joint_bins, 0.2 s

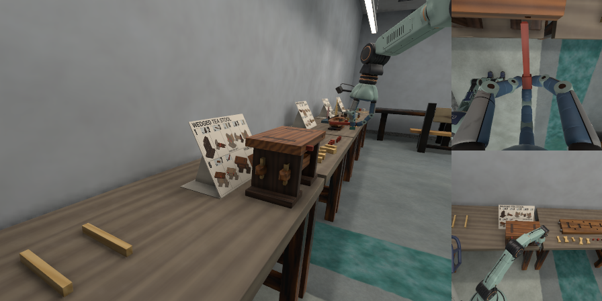R joints 49 36 69 10 65 66, 421 -453 277, 11 -2 -99, -47 -88 -3, 11, tips 0 -15 146, 14 8 146, -8 5 144. Torso joints 286. Base. Camera 328 655 399, 51 -82 -25, -85 -53 4

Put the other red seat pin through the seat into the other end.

126 135 132 129 118 128 0 128 128 128 128 128 128 128 128 128 128 128 128 128
